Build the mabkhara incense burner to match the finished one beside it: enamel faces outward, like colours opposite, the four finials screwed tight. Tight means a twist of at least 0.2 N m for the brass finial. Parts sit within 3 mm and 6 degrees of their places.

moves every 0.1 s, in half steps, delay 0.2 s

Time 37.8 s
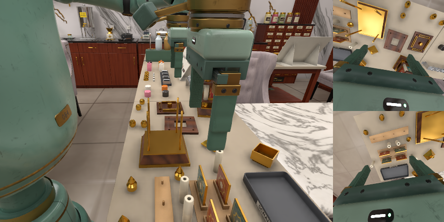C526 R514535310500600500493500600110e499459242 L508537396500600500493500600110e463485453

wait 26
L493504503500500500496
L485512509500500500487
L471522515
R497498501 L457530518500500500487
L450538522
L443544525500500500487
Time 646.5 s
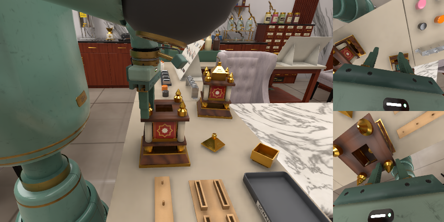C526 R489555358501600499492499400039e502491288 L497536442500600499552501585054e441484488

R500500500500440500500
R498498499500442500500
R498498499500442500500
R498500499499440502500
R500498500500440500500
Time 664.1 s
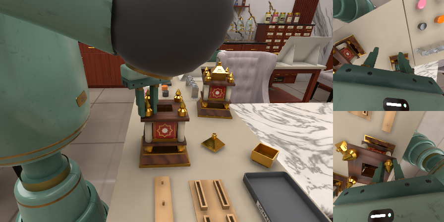C526 R489556357500600499410500456025e499500286 L497536442500600499552501585054e441484488

R498498499500578500500
R498498499500560500500
R498498499500526500500
hold
R500498500500500500500
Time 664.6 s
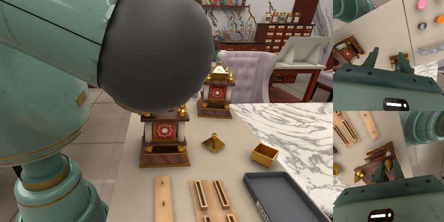C526 R489556357500600500401500511025e497506286 L497536442500600499552501585054e441484488

hold
R500500500500500500514
hold
hold
R498498499
hold
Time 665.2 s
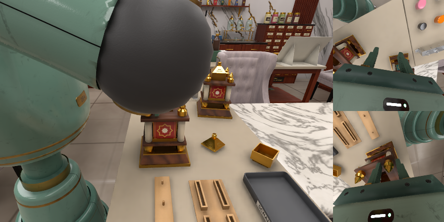C526 R489556357500600500401500511039e497506286 L497536442500600499552501585054e441484488

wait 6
R498500499500486500500
R498500499500462500500
R500500500500444500500
R500498500500440500500
R499498502500440500500
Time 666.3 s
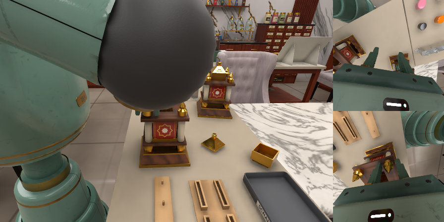C526 R488556357500600500400500492039e498503286 L497536442500600499552501585054e441484488

R499500502500440500500
R500500500500442500500
R498498499500442500500
R498498499500440500500
R500498500500440500500
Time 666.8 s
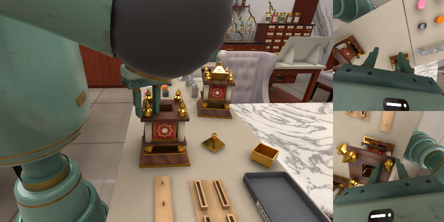C526 R489556358500600499421500438039e500497287 L497536442500600499552501585054e441484488

R501500498500440500500
R501500498500442500500
R500498500500442500500
R498498499500440500500
R498500499500440500500
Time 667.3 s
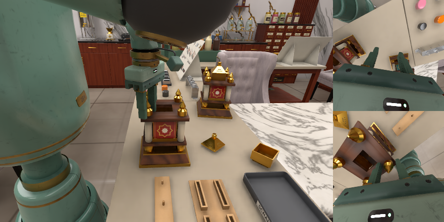C526 R489556357501600499468500405039e502491288 L497536442500600499552501585054e441484488

R500498500500442500500
R500498500500440500500
R500500500500440500500
R498500499500440500500
R500498500500442500500
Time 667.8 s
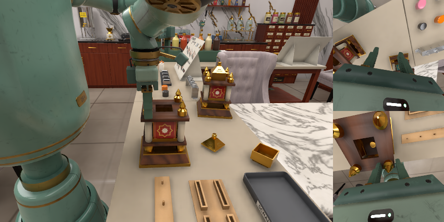C526 R489556358501600500526500404039e503485289 L497536442500600499552501585054e441484488

R499498502500440500500
R500498500500440500500
R498500499500440500500
R498500499499440502500
R498500499499442502500
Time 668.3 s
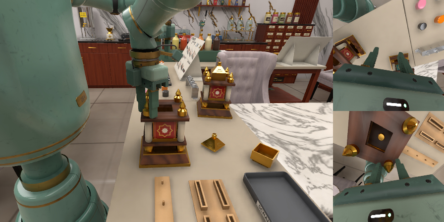C526 R489556358501600500575499434039e503479290 L497536442500600499552501585054e441484488

R500498500502440501500
R500498500502440501500
R500498500500456500500
R500498500500478500500
R498500499
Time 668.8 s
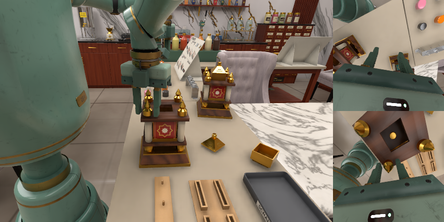C526 R489556358500600500599500484039e503475292 L497536442500600499552501585054e441484488

hold
hold
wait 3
R500500500500500500497
R500500500500500500497
R500498500500500500497
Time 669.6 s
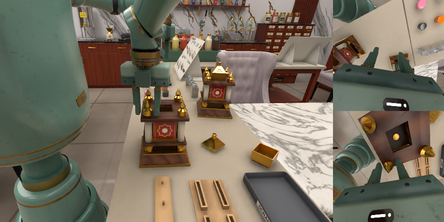C526 R489556358500600500599500489039e503475292 L497536442500600499552501585054e441484488

hold
R498500499500500500497
R498500499
R500500500500500500497
hold
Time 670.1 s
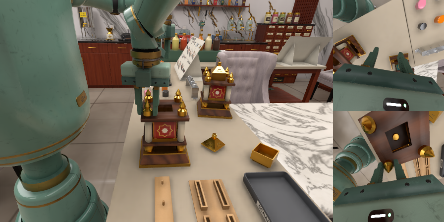C526 R489556358500600500599500489030e503475292 L497536442500600499552501585054e441484488

R498500499500500500497
hold
R498498499500500500497
hold
R500498500500500500497
R500498500500500500497
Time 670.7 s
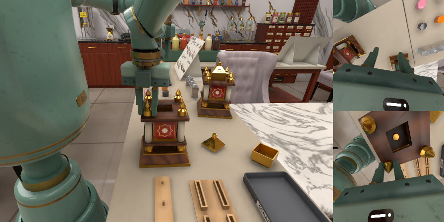C526 R489556358500600500599500490025e503475292 L497536442500600499552501585054e441484488

R500498500501502498497
R498498499501502498497
R498498499500500500500
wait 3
R498498499500500500497
R498498499500500500497
R498498499500500500497
R498498499500500500497
R498498499500500500497
R498498499500500500497
R498498499500500500497
R498498499500500500497
R498498499500500500497
R498498499500500500497
R498498499500500500497
hold
R498498499500518500500
R498498499500550500500
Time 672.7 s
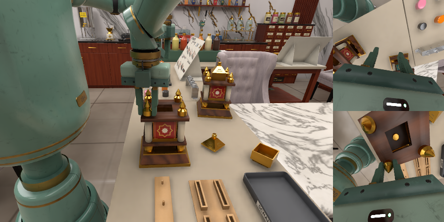C526 R489556358500600501599500489025e503475292 L497536442500600499552501585054e441484488

R498498499500570500497
R500498500500576500500
R500498500500578500500
R500498500500578500500
R500498500500576500500
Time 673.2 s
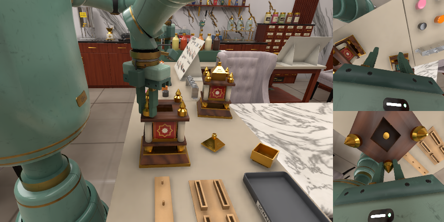C526 R489556358501600500574500433025e503480290 L497536442500600499552501585054e441484488

R500498500500576500500
R498498499500578500500
R498498499500578500500
R498498499500576500500
R500498500502578501500
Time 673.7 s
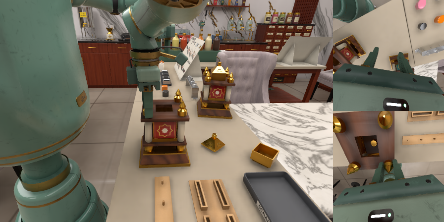C526 R489556358501600500509500400025e502487288 L497536442500600499552501585054e441484488

R500498500502578501500
R500498500500576500500
R500498500500576500500
R500498500500578500500
R500498500500578500500
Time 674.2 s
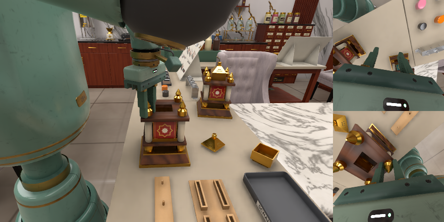C526 R489556357500600500439500421025e501494287 L497536442500600499552501585054e441484488

R500500500500576500500
R500500500500576500500
R500500500500578500500
R500500500500578500500
R500498500501558498500
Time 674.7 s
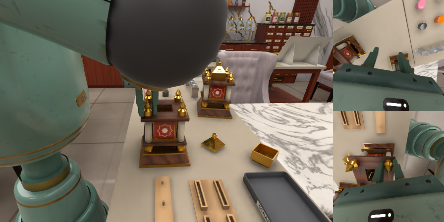C526 R489556357500600499401500484025e499502286 L497536442500600499552501585054e441484488

R500498500501526498500
R500500500500506500500
hold
hold
R500500500500500500515
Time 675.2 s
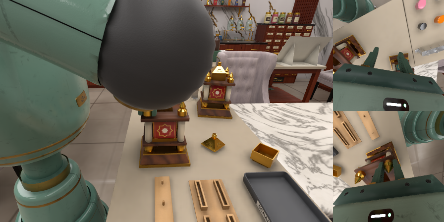C526 R489556357500600499401500511025e498505286 L497536442500600499552501585054e441484488

R500500500500500500514
hold
hold
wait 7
R498498499500486500500
R498498499500462500500
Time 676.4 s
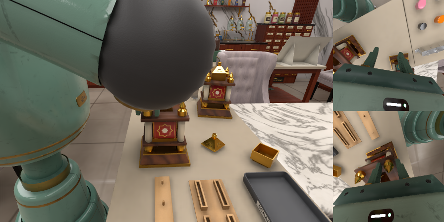C526 R489556357500600499401500511039e498505286 L497536442500600499552501585054e441484488

R500500500500444500500
R500500500500440500500
R498498499500440500500
R498498499500440500500
R500500500500440500500
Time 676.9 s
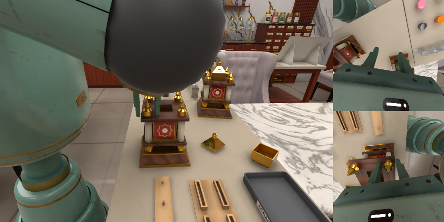C526 R489556357501600499405500469039e499500286 L497536442500600499552501585054e441484488

R500500500500442500500
R500498500500440500500
R500498500500440500500
R500498500500440500500
R500500500500440500500
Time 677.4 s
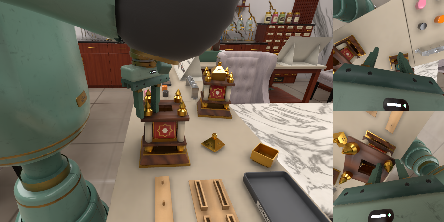C526 R489556357501600499438500422039e501493287 L497536442500600499552501585054e441484488

R500500500500442500500
R500498500500440500500
R498498499500440500500
R498498499500440500500
R498498499500440500500
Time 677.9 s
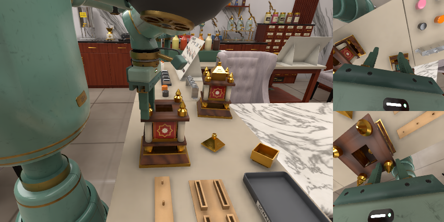C526 R489556358501600500491500400039e502488288 L497536442500600499552501585054e441484488

R500500500500440500500
R500500500500440500500
R498498499500442500500
R498498499500442500500
R500500500500440500500
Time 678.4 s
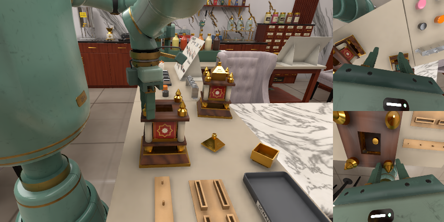C526 R489556358501600500547500412039e503482289 L497536442500600499552501585054e441484488

R500500500500440500500
R500498500500440500500
R499498502500440500500
R499498502500440500500
R498500499499440502500
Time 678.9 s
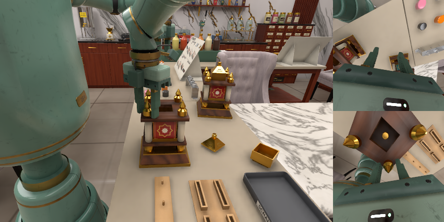C526 R489556358501600501588500452039e503477291 L497536442500600499552501585054e441484488

R498500499500456500500
R498500499500480500500
hold
hold
hold
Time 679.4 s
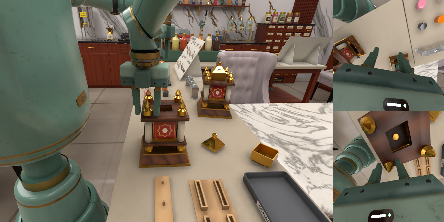C526 R489556358500600500599500489039e503474292 L497536442500600499552501585054e441484488

R501498498
hold
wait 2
R500500500500500500497
R500500500500500500497
R498500499500500500497
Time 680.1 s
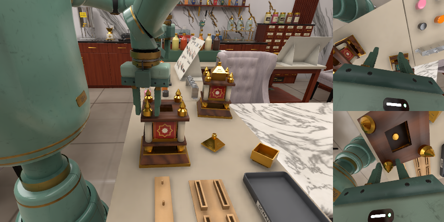C526 R489556358500600500599500489036e503474292 L497536442500600499552501585054e441484488

hold
R500500500500500500497
hold
R498498499500500500497
R498498499
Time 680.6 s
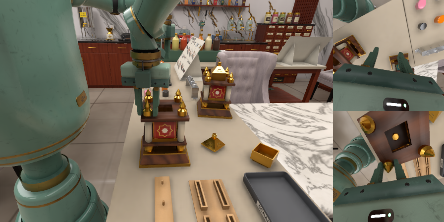C526 R489556358500600500599500489030e503474292 L497536442500600499552501585054e441484488

R500500500500500500497
hold
R500500500500500500497
hold
R500500500500500500497
R500500500500500500497
R500500500500500500497
R500500500500500500497
R500500500500500500497
R500500500500500500497
R500500500500500500497
R500500500500500500497
R500500500500500500497
R500500500500500500497
R500500500500500500497
R500500500500500500497
R500500500500500500497
R500500500500500500497
hold
hold
R500500500500500500497
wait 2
R500500500500518500500
R499500502500550500497
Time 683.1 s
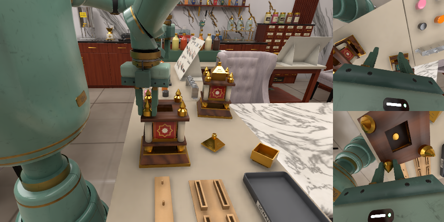C526 R489556358500600500599500489025e503474292 L497536442500600499552501585054e441484488

R499500502500572500500
R498498499501576498500
R498498499501576498500
R498498499500578500500
R498498499500578500500
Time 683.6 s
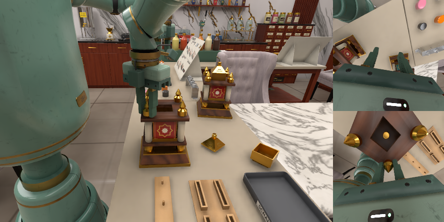C526 R489556358501600501574500433025e503479290 L497536442500600499552501585054e441484488

R498498499500578500500
R498498499500578500500
R498498499502578501500
R498498499502576501500
R498498499500576500500
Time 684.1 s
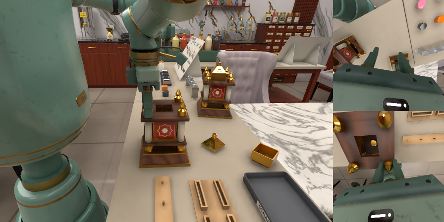C526 R489556358501600500508500400025e503486288 L497536442500600499552501586054e441484488

R498498499500576500500
R498498499500578500500
R498498499500578500500
R498498499500576500500
R498498499500576500500
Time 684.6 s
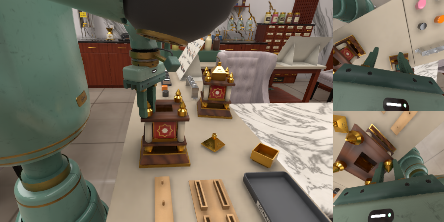C526 R489556358501600499438500421025e501494287 L497536442500600499552501585054e441484488

R500498500502578501500
R500498500502578501500
R500498500500578500500
R498498499500576500500
R498498499500560500500
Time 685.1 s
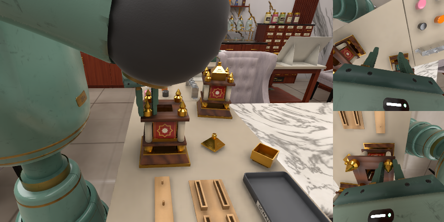C526 R489556358500600499401500484025e499501287 L497536442500600499552501585054e441484488

R498498499500528500500
hold
hold
R498500499500500500514
hold
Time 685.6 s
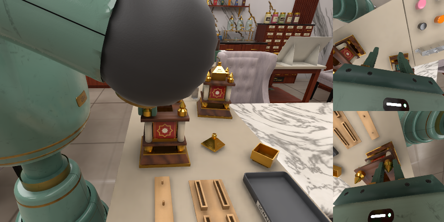C526 R489556358500600499401500512025e498504286 L497536442500600499552501585054e441484488

hold
R500498500
hold
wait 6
R498500499500486500500
R498500499500462500500
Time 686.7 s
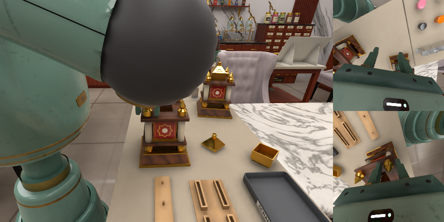C526 R489556358500600499401500512039e498504287 L497536442500600499552501585054e441484488

R500500500500444500500
R500500500500440500500
R500498500500440500500
R498498499500440500500
R498498499500440500500
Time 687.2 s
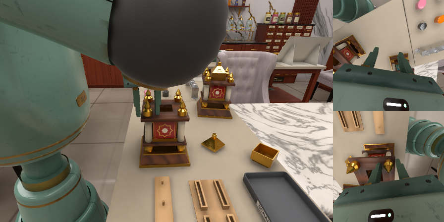C526 R489556358501600499407500464039e500499287 L497536442500600499552501585054e441484488

R501500498500442500500
R500500500500442500500
R500498500500440500500
R500498500500440500500
R500498500500440500500
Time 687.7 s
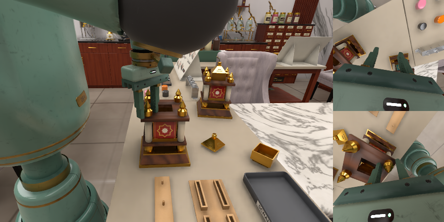C526 R489556357501600499442500418039e501493287 L497536442500600499552501585054e441484488

R498500499500440500500
R498500499500442500500
R500498500500440500500
R500498500500440500500
R500500500500442500500
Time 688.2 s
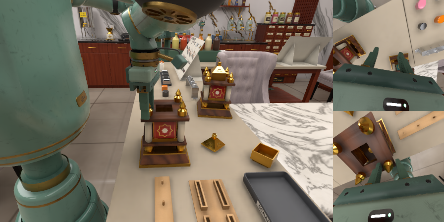C526 R489556358501600500497500400039e502487288 L497536442500600499552501585054e441484488

R498500499500440500500
R500498500500440500500
R499498502500442500500
R500498500500442500500
R498500499500440500500
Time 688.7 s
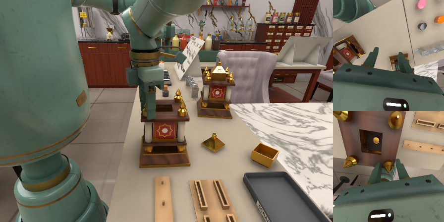C526 R489556358501600500552500414039e503481290 L497536442500600499552501585054e441484488

R498500499500440500500
R498500499499442502500
R500498500499440502500
R500498500500440500500
R500498500500442500500
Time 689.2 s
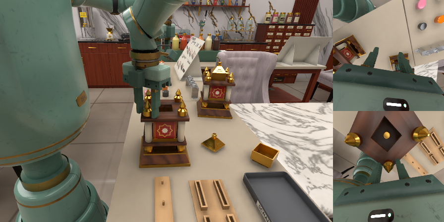C526 R489556358500600500590500457039e503476291 L497536442500600499552501585054e441484488

R500498500500454500500
R498500499502478501500
hold
hold
hold
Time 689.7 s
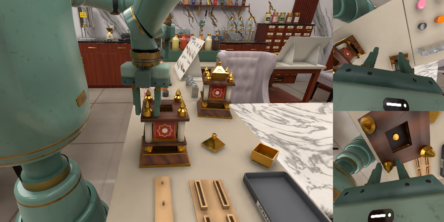C526 R489556358500600501599500489039e503474292 L497536442500600499552501585054e441484488

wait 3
R500500500500500500497
R500500500500500500497
R499498502500500500497
hold
R498500499500500500497
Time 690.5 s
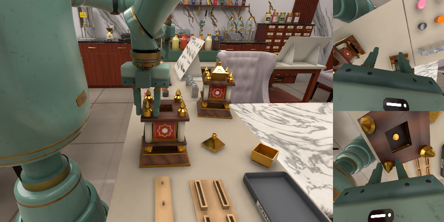C526 R489556358500600501599500489033e503474292 L497536442500600499552501585054e441484488

hold
R500500500500500500497
R500498500
R498498499500500500497
hold
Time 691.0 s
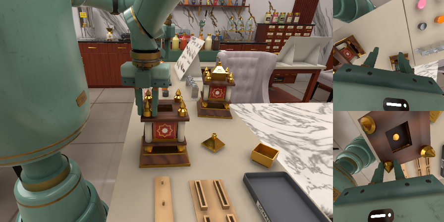C526 R489556358500600501599500489027e503474292 L497536442500600499552501585054e441484488

R498500499500500500497
hold
hold
hold
hold
hold
R500498500
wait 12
R500498500500518500500
R500498500500550500500
R500498500500572500500
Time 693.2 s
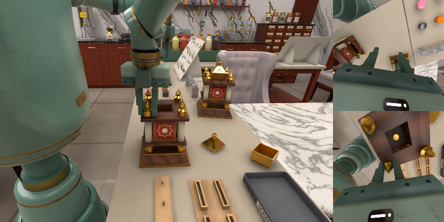C526 R489556358500600501599500483025e503474292 L497536442500600499552501585054e441484488

R500498500500578500500
R500498500500576500500
R498498499500578500500
R498498499500578500500
R498498499500576500500
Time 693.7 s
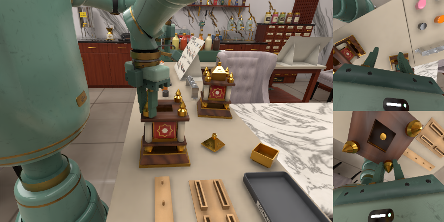C526 R489556358501600501563500422025e503480290 L497536442500600499552501585054e441484488

R498498499500576500500
R498498499500578500500
R498498499500578500500
R498498499500578500500
R498498499500578500500
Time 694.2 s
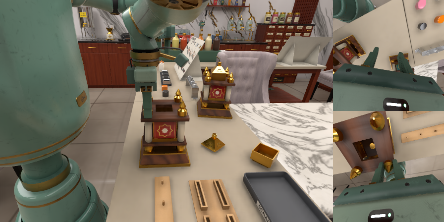C526 R489556358501600500493500400025e502487288 L497536442500600499552501586054e441484488

R498498499500578500500
R498498499500576500500
R498498499500576500500
R498500499502578501500
R498500499502578501500
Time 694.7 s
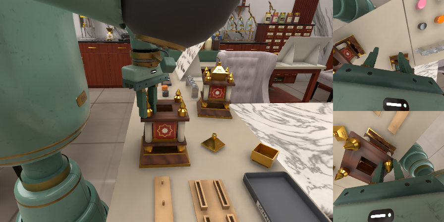C526 R489556357501600499427500432025e501494287 L497536442500600499552501586054e441484488

R498500499500576500500
R498500499500576500500
R498500499500576500500
R498498499500558500500
R498498499500526500500
